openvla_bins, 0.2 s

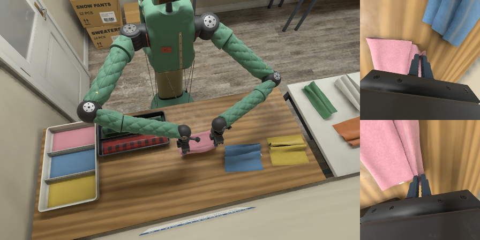R 30 203 1223, 5 64 77, 21 75 -63, 8. L 237 159 1244, 5 64 77, 21 75 -63, 8. Base. Camera 1272, 1 -43 -90

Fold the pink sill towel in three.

126 118 133 117 131 126 15 125 118 133 116 131 127 12 128 128 128
